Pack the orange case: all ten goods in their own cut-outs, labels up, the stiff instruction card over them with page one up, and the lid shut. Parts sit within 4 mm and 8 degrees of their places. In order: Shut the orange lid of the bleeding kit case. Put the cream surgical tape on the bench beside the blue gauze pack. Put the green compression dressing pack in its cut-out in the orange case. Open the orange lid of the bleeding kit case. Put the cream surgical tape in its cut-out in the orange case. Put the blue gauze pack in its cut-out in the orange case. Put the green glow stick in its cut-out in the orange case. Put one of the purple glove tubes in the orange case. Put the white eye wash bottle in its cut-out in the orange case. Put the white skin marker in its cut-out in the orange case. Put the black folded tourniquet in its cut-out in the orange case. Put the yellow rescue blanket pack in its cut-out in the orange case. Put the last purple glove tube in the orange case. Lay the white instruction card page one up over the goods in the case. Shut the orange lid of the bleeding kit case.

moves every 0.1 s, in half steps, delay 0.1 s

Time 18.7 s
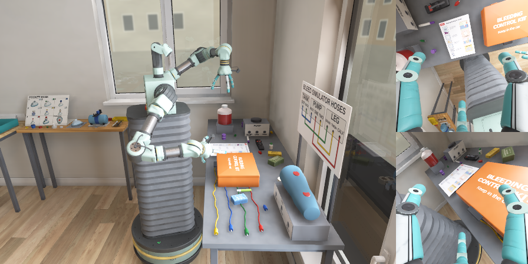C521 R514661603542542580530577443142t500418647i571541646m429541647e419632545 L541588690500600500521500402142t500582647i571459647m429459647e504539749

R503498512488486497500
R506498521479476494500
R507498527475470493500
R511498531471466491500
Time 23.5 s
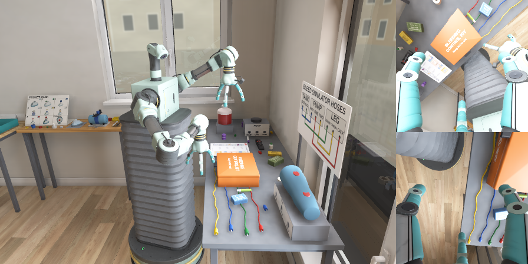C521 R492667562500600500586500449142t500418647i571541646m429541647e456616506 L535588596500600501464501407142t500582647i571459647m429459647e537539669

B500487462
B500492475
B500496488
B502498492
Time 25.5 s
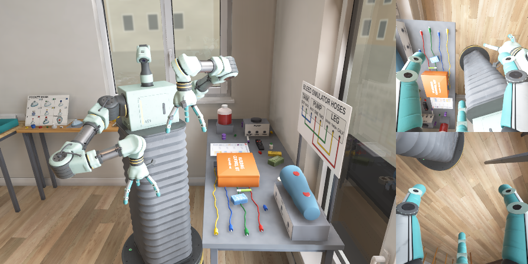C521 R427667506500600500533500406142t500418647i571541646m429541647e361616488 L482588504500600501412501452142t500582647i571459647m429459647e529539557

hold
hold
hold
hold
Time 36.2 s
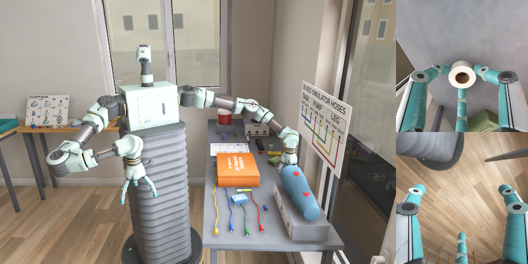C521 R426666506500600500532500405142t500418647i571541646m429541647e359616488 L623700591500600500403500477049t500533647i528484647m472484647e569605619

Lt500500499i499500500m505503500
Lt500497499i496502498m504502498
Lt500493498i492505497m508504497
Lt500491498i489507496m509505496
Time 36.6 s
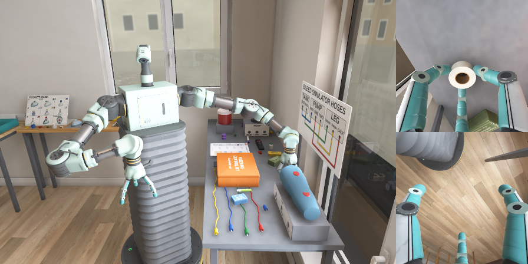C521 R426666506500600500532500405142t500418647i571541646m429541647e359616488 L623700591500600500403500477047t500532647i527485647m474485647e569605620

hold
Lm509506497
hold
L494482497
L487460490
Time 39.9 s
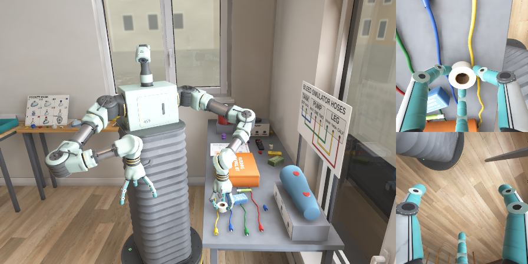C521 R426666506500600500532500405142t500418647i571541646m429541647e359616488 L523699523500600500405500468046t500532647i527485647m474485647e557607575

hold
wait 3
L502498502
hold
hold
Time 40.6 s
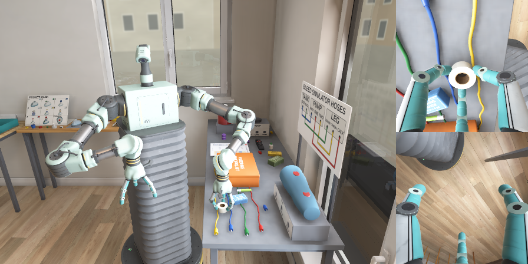C521 R426666506500600500532500405142t500418647i571541646m429541647e359616488 L523700523500600500405500468046t500532647i527485647m474485647e557607576

hold
Lt500494498i493505497m507504498
Lt500498499i498502499m502501499
Lt500501500i501500500m499500500
Lt500502500i502499500m498499500
Lt500503500i503498500m497498500
Lt500504500i503498500m496498500
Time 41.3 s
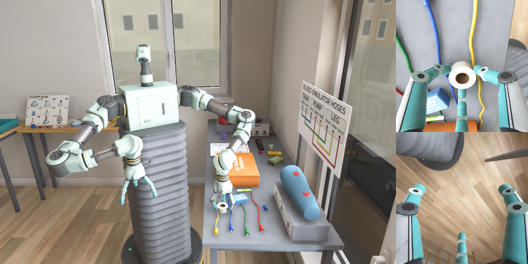C521 R426666506500600500532500405142t500418647i571541646m429541647e359616488 L523700523500600500405500468051t500534647i529484647m472484647e557607576

Lt500509500i509495500m491495500
Lm492495500
Li506496500
hold
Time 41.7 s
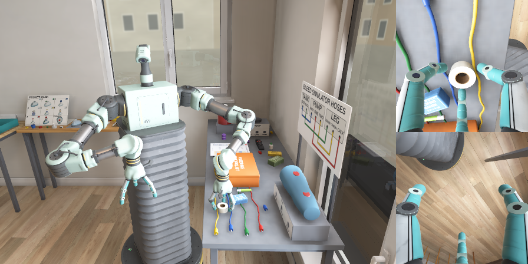C521 R426666506500600500532500405142t500418647i571541646m429541647e359616488 L523700523500600500405500468068t500542647i537479647m464479647e557607576

hold
L500496504
L500492504
L500484504
L500474502
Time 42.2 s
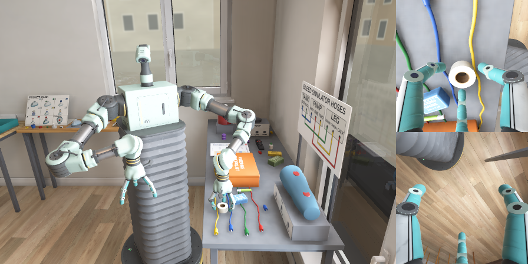C521 R426666506500600500532500405142t500418647i571541646m429541647e359616488 L523699524500600500405500468070t500543647i537478647m463479647e557607576

L500454502
L504434504500498500500
L521424527500488500500
L542424555500476500500
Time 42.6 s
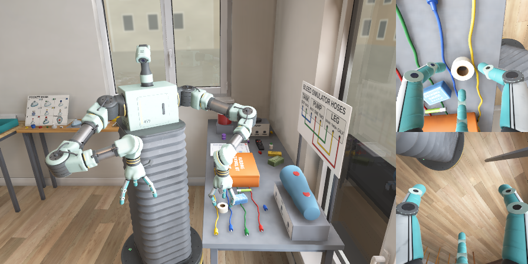C521 R426666506500600500532500405142t500418647i571541646m429541647e359616488 L525688525500600500406500465070t500543647i537478647m463479647e560601578

L561434581500464500500
L572442595500456500500
L579452601500452500500
L583460604500450500500
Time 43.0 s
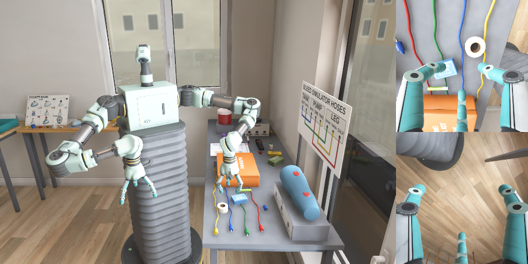C521 R426666506500600500532500405142t500418647i571541646m429541647e359616488 L535680539500600500416500446070t500543647i537478647m463479647e568594595

L585466606500450500500
L585468608500450500500
L586472610500450500500
L586476612500450500500
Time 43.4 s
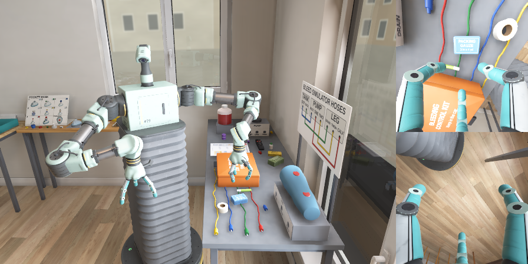C521 R426666506500600500532500405142t500418647i571541646m429541647e359616488 L551674558500600499438500422070t500543647i537478647m463479647e572591619

L588482614502450500500
L588488616502452500500
L588490614502452500500
L588492612500452500500
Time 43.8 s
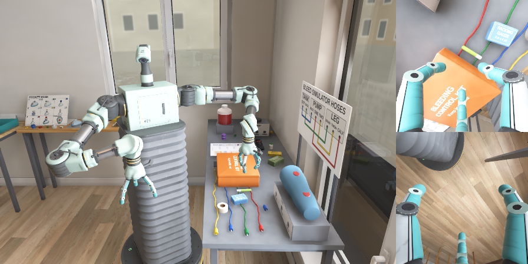C521 R426666506500600500532500405142t500418647i571541646m429541647e359616488 L566673577500600500462500408070t500543647i537478647m463479647e569588641

L590494613500450500500
L590498615500450498500
L590500617500450498500
L588502616500450498500
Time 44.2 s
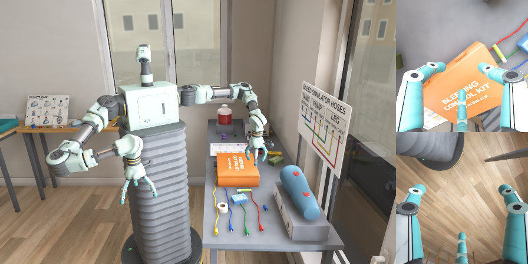C521 R426666506500600500532500405142t500418647i571541646m429541647e359616488 L582673596500600500490500401070t500543647i537478647m463479647e564586657

L588504614500450500500
L586506612500450500500e477496544
Re502502500 L586506610500452500500e480502536
L586506612500452498500
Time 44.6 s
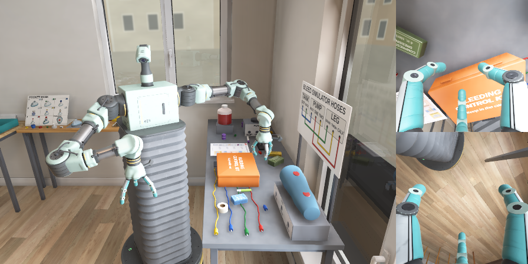C521 R426666506500600500532500405142t500418647i571541646m429541647e359616488 L594674613499600500515500401070t500543647i537478647m463479647e559585666

L586506612500452498500
L586508612502450498500
L585510606502452500500
L579512599500454500500
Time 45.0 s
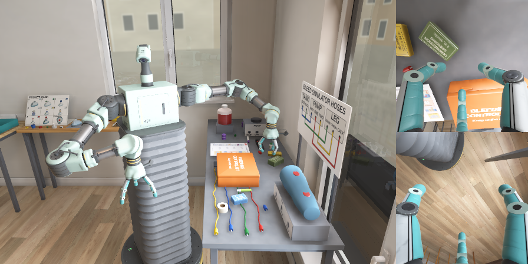C521 R426666506500600500532500405142t500418647i571541646m429541647e359616488 L609676631499600500542500409070t500543647i537478647m463479647e558585668

L565514582500462498500
L549514566500470498500
L528508539500482498500
L514502522
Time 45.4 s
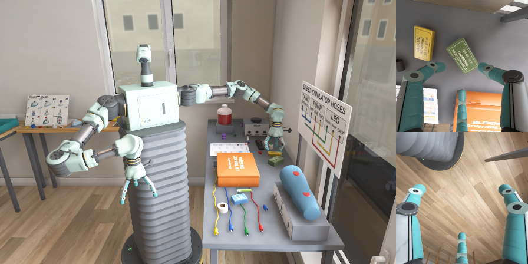C521 R426666506500600500532500405142t500418647i571541646m429541647e359616488 L619679643499600500559500419070t500543647i537478647m463479647e560586665

hold
hold
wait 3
L496496500
L494494499
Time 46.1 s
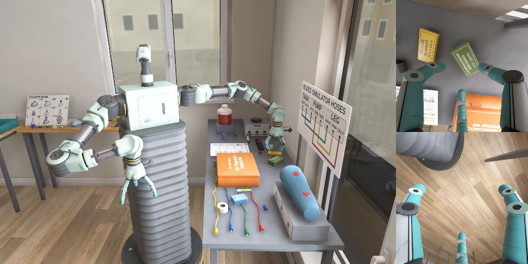C521 R426666506500600500532500405142t500418647i571541646m429541647e359616488 L620679644500600500560500420070t500543647i537478647m463479647e561586664

L494494499
hold
hold
hold
L498520498t500508500i507496500m493496500
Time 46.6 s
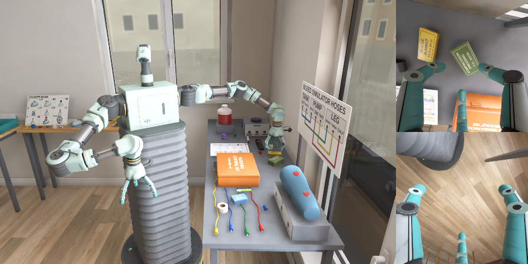C521 R426666506500600500532500405142t500418647i571541646m429541647e359616488 L619679644500600500560500420070t500543647i537478647m463479647e560586665

L496546498t500515500i513493500m487492500
L498572496m488493500
L498582496
L498576498
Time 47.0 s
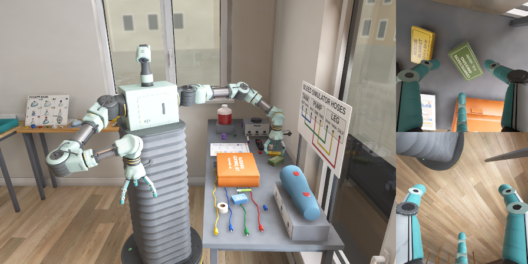C521 R426666506500600500532500405142t500418647i571541646m429541647e359616488 L619691643499600500560500420098t500557647i549472647m451471647e564589658

L496562500
L496538502
hold
hold
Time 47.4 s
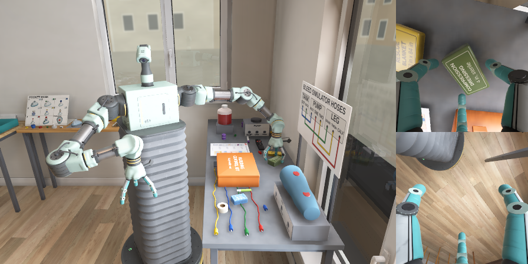C521 R426666506500600500532500405142t500418647i571541646m429541647e359616488 L619698643500600500560500420099t500558647i550472647m450471647e566593652

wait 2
Lt500493500i496502500m504502500
hold
Lt500495500m504503500
Li496502500m504503500
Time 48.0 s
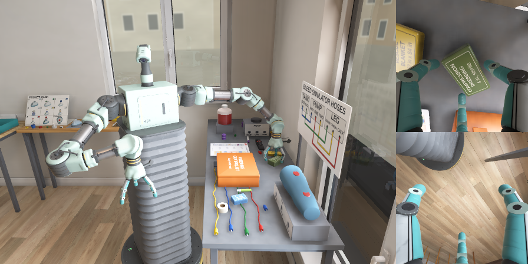C521 R426666506500600500532500405142t500418647i571541646m429541647e359616488 L619698643500600500560500420091t500552647i547473647m453473647e566593652

Li496502500m504503500
Lt500498500i496502500m504502500
Lt500496500i496502500m504502500
Lt500495500i496502500m504502500
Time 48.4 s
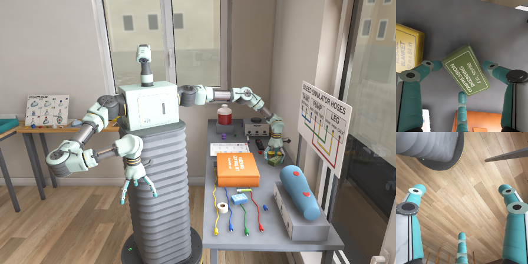C521 R426666506500600500532500405142t500418647i571541646m429541647e359616488 L619698643500600500560500420083t500550647i543475647m458476647e566593652

Lt500495500i496502500m504502500
Lt500495500i496503500m504502500
Lt500500499i496503500m504503500
Lt500501500i496503500m500501500
Li499501500m499500500
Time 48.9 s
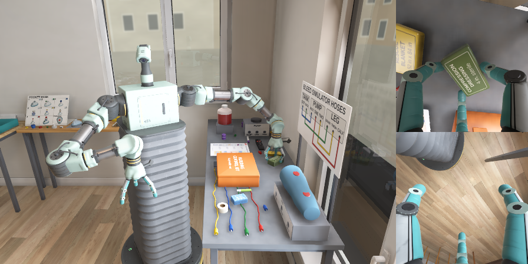C521 R426666506500600500532500405142t500418647i571541646m429541647e359616488 L619698643500600500560500420075t500548646i538478647m461478647e566593652

Lt500494500i497502499m504502499
Lt500490499i493504498m509505498
Lt500490499i492505498m510506498
Lt500490499i492507499m508506499
Li494507499m505506499
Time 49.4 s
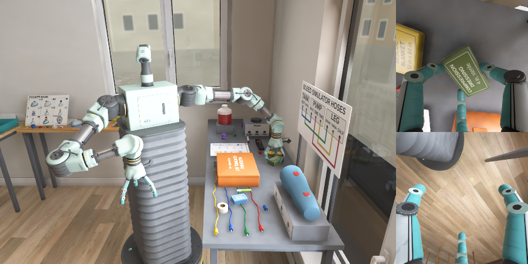C521 R426666506500600500532500405142t500418647i571541646m429541647e359616488 L619698643500600500560500420068t500546647i534478646m466478646e566593652

L496492500i495507499m504507499
L493472493i493506499m506506499
L484450484
L462430464500500500500
L440420445i496505499
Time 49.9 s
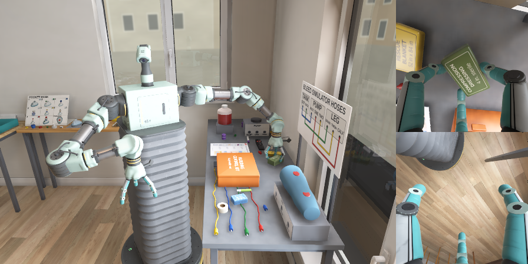C521 R426666506499600500532500405142t500418647i571541646m429541647e359616488 L618693642500600500559500420066t500546647i532479646m467478646e564589657

L424416427500502500500
L416416422
L412418420502504498500
L408422419
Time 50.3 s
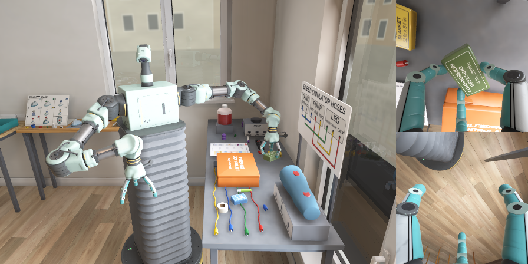C521 R426666506500600500532500405142t500418647i571541646m429541647e359616488 L606680630500600500559500419066t500546647i531479646m468478646e558585669

L407424417500504500500i498506499m504507499
L406426419
L404428419500504502500
L402432421500504502500
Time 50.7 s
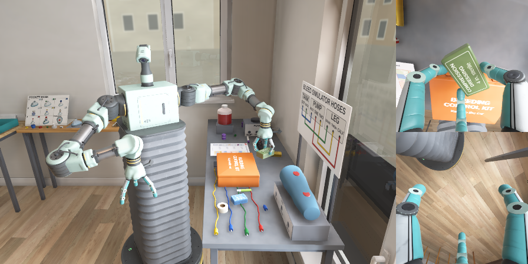C521 R426666506499600500532500405142t500418647i571541646m429541647e359616488 L591668616500600500557500418066t500546647i532479646m468478646e556582672

L402436421500506500500m503508498
L404442425
L417450436500504500500
L433462452
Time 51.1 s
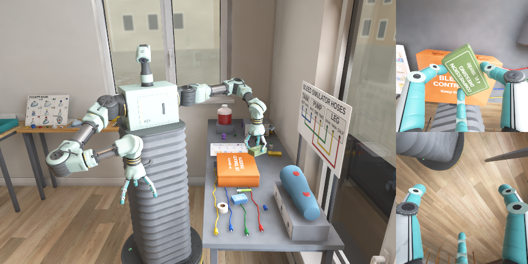C521 R426666506500600500532500405142t500418647i571541646m429541647e359616488 L574657601501600500555500417066t500546647i532479646m467479646e558582668

L457476471500502502500
hold
L490494497
hold
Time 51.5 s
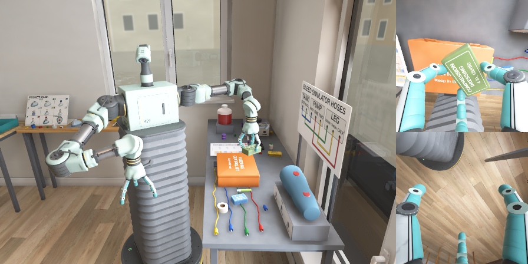C521 R426666506500600500532500405142t500418647i571541646m429541647e359616488 L569655598500600500554500416066t500546647i532479646m467479646e559582666

hold
Li499506499m503508499
B498502507
B495505521
B491508536
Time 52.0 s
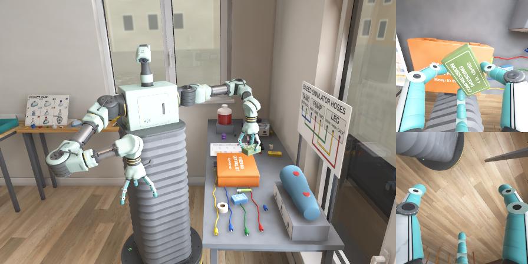C521 R427667506500600500533500406142t500418647i571541646m429541647e362616488 L569654600500600501555501417066t500547647i532480646m467479646e558582671

B487511550
B484514561
B482516569
B481516574
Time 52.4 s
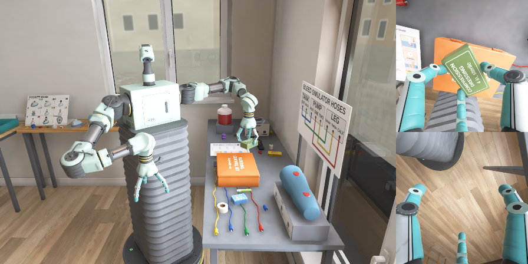C521 R446666517500600500549500413142t500418647i571541646m429541647e384616486 L569655634500600500569500428066t500547647i532480646m467479646e547582700

Li500506499m502508499 B480516576
B481516574
B482515569
B485513560
